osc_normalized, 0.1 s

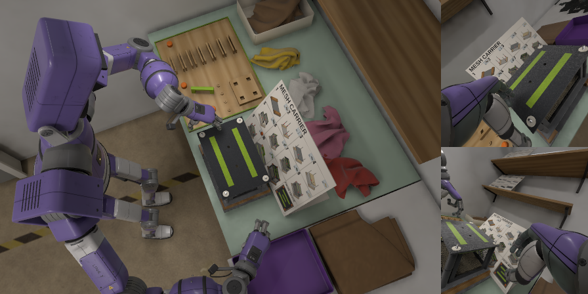R 516 -260 235, 14 53 -84, 60 63 50, 34, tips 15 23 124, 24 71 125, 6 71 125, -10 40 66. L 379 123 210, -5 1 -100, -100 5 5, 77, tips 17 3 124, 21 -100 125, 6 -78 123, -10 -40 66. Base. Camera 454 -413 1414, -2 35 -94, 100 -8 -5

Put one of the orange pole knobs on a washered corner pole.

[0.000, 0.000, 0.000, 0.000, 0.000, 0.000, 0.30, 0.000, 0.000, 0.000, 0.000, 0.000, 0.000, 0.000, 0.000, 0.000, 0.000, 0.000, 0.000, 0.000, 0.000, 0.000, 0.000, 0.000, 0.000, -1.00, -0.008, 0.002, -0.001, 0.013, -0.004, -0.002, -0.002, -0.021, -0.002, 0.000, 0.000, 0.000, 0.000, 0.000, 0.000]
